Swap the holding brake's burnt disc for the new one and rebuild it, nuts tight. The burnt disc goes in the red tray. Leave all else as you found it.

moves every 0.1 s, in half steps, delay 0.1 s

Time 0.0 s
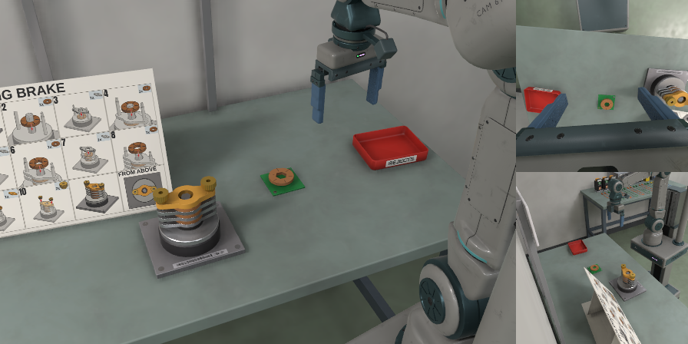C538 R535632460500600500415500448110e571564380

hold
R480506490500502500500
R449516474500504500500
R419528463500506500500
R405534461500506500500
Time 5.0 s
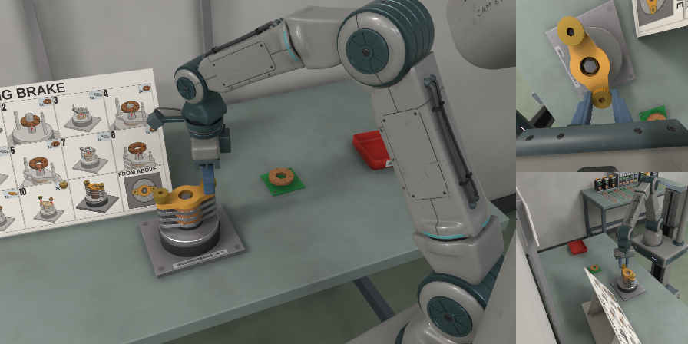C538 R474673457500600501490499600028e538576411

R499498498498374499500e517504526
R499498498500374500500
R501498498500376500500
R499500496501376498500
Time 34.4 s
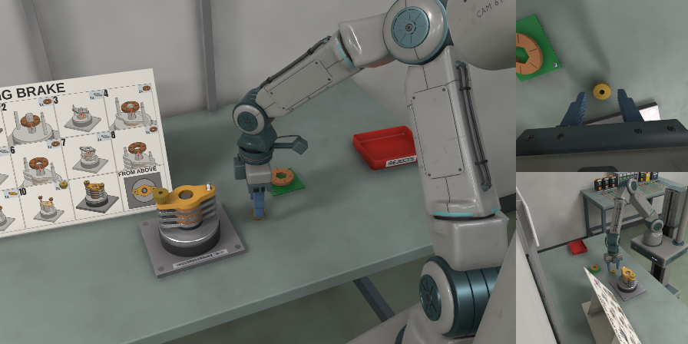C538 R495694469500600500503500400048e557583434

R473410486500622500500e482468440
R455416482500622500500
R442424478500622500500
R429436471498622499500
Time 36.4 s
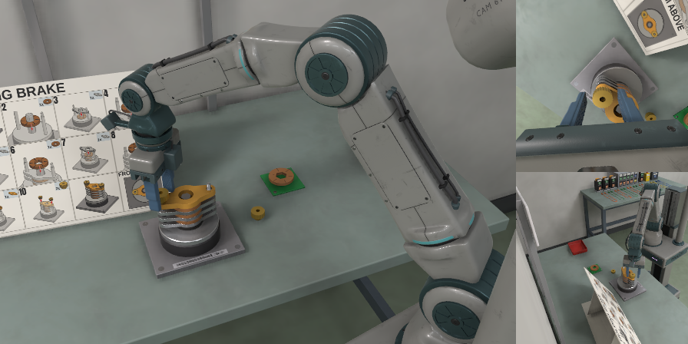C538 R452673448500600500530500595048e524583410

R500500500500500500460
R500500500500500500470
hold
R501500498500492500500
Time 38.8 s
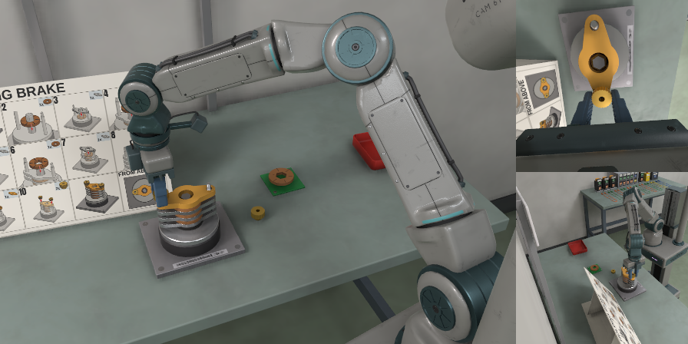C538 R450673448500600500547500412028e535592435

R505498504501376498500
R505498504501376498500e512530537
R503498505500376500500
R503500505500376500500
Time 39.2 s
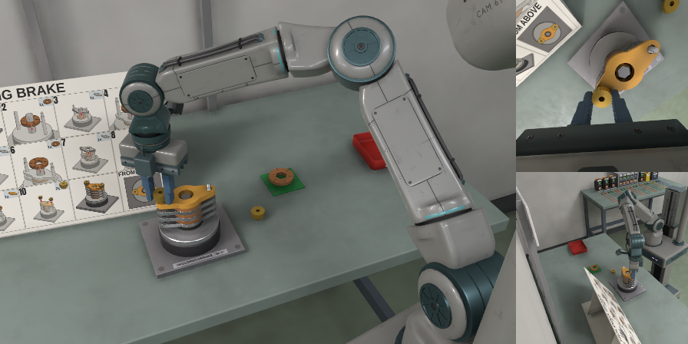C538 R451673447500600500596500471028e537597443

R501500504502376501500
R499500504500376500500e505534531
R499498504500376500500
R497498503500380500500
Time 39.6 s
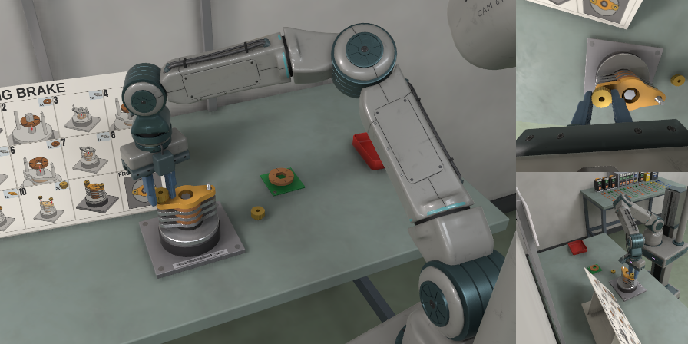C538 R452673447500600500576500565028e539603449

R497498503500402500500e502530521
R498498501499430502516
R496498501499462502500
R496500499
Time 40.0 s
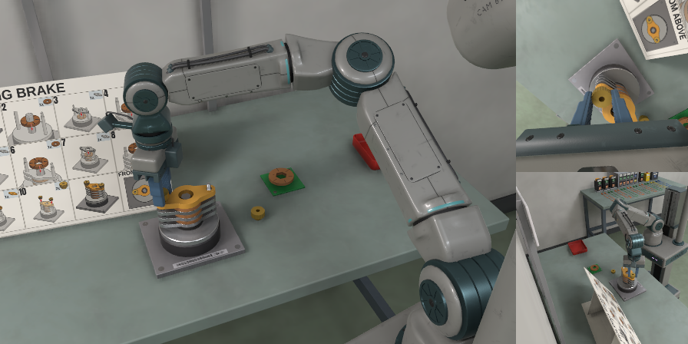C538 R453673448500600500515500599033e539609454

hold
hold
hold
R502500501500550500500
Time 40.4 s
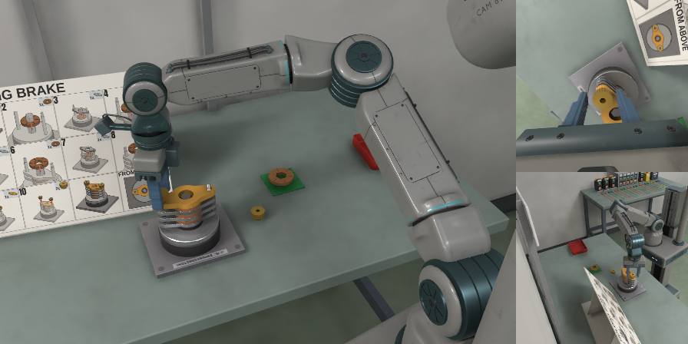C538 R452673448500600500509500600044e539610454

R502500501500600500500e499474481
R500498500500622500500
R498498499500624500500
R499498502500624500500e494466471
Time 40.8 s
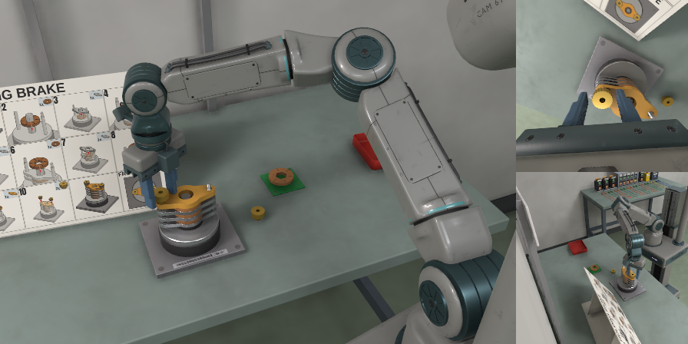C538 R452673448500600500569500572044e539605451

R502500501500624500500
R502500501500624500500
R500498500500624500500e491472468
R500498500500624500500
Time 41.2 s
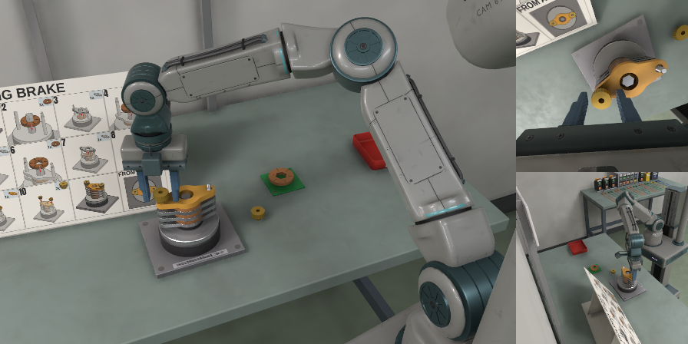C538 R451673448500600500600500490044e538598444

R499500502500624500500
R500500500500624500500
R500498500500624500500e488478469
R502498501500624500500
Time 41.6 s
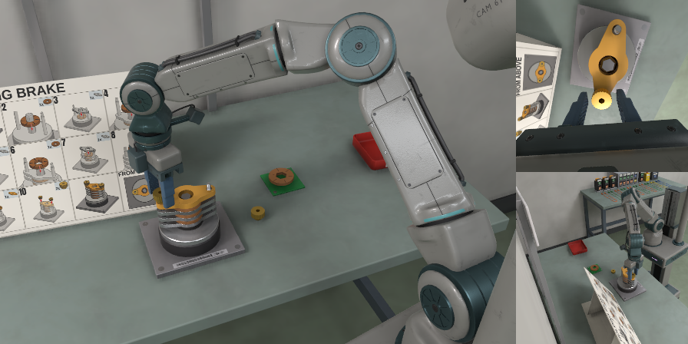C538 R450673448500600500554500416044e536592437

R502498501500624500500
R500500500500624500500
R500500500500624500500
R500500500500624500500e489490474
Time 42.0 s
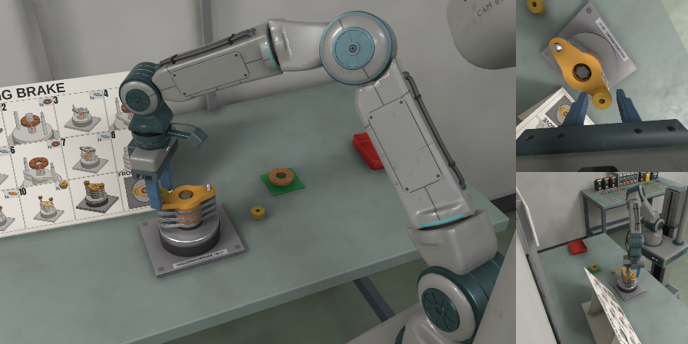C538 R451673449500600500479500402044e533588430

R500500500500622500500
R500500500500622500500
R498498499500624500500
R500498500500624500500
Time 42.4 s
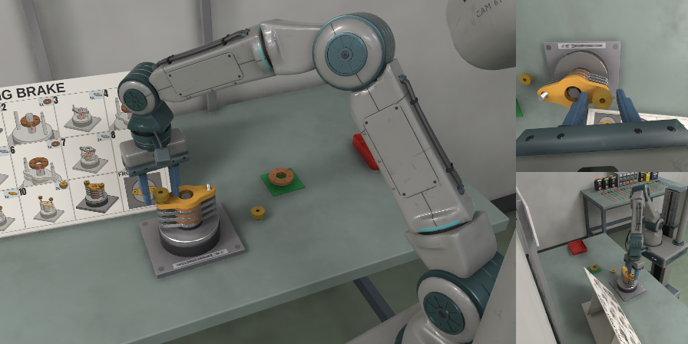C538 R451673449500600500406500466044e531586424

R500498500500624500500
R501500498500624500500
R501502498500624500500e490494478
R502502501502624501500
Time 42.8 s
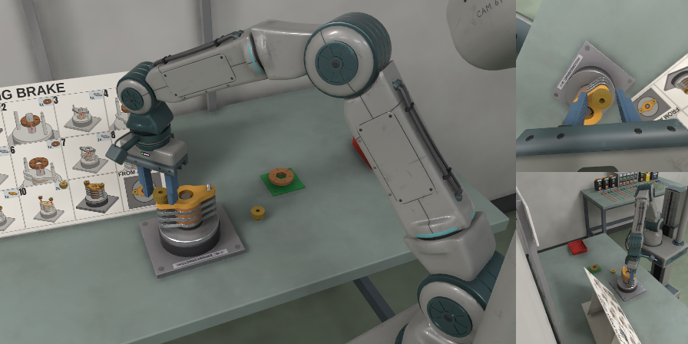C538 R451672449500600500410500543044e527584417

R502500501502624501500
R501498498500624500500
R500500500500618500500
R501500502500596500500
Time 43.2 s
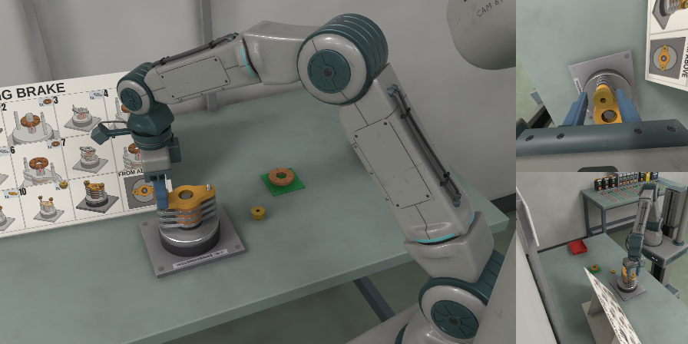C538 R452673448500600500488500599044e525583412

R500500500502568501460
R500500500502536501460
R500500500500512500472
hold
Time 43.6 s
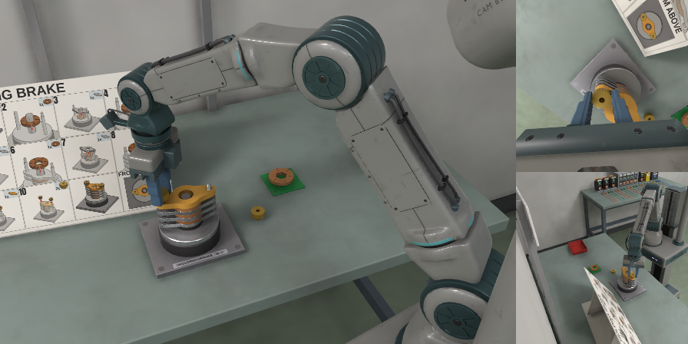C538 R452673448500600500530500596028e523583409

hold
hold
R500500500500450500500e510500516
R500500500500400500500
R500500500500378500500
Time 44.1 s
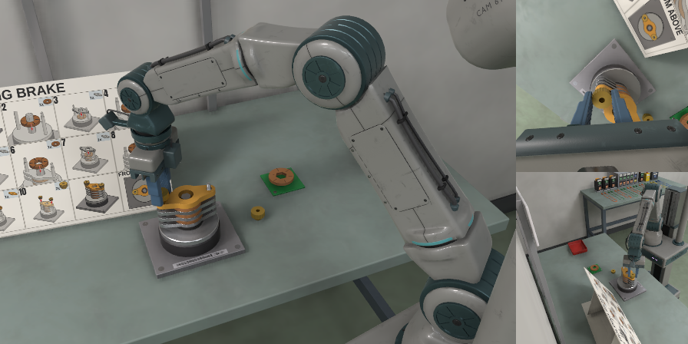C538 R452673448500600500518500598028e524583410

R500500500500376500500
R501500498500376500500
R501500498500376500500
R501500498500376500500e514508531
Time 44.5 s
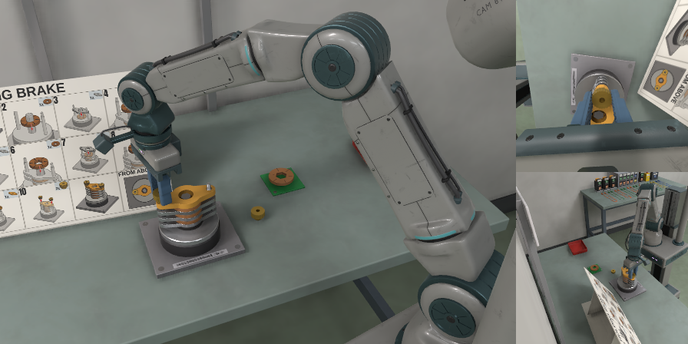C538 R452673449500600500434499576028e527583415

R501500498500376500500
R501500498500376500500
R501500498501376498500
R501500498499376498500
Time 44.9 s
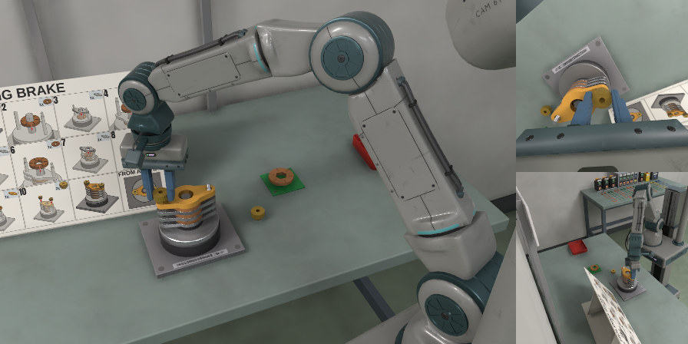C538 R451673449500600501400500496028e530585421

R501500498498376499500e512512535
R501498498498376499500
R502498499500376500500
R502498499500376500500
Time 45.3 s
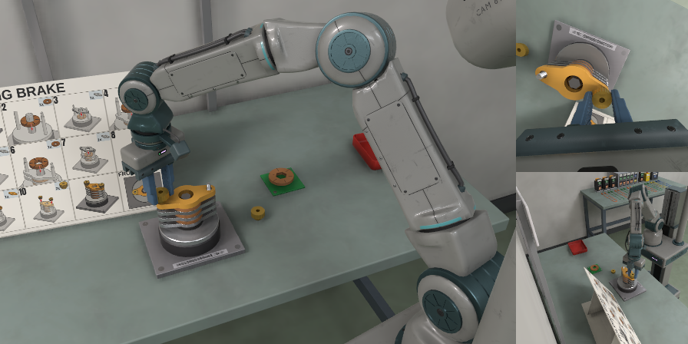C538 R450672449500600500432500426028e532587427

R502498499501376498500e512520537
R502498501501376498500
R502498501500376500500
R502498501500376500500
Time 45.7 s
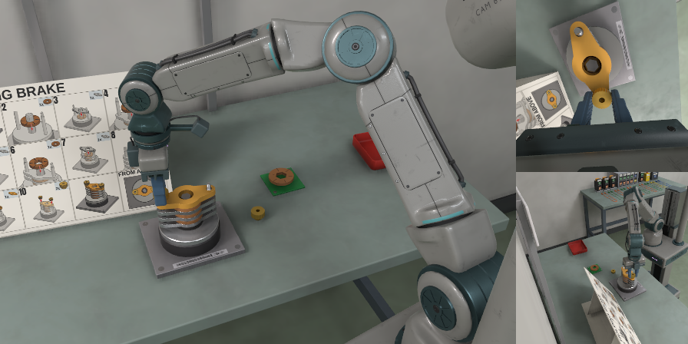C538 R450672448500600500527500404028e535590434

R502498501500376500500
R502500501500376500500e510530536
R502500501500376500500
R502500501500376500500
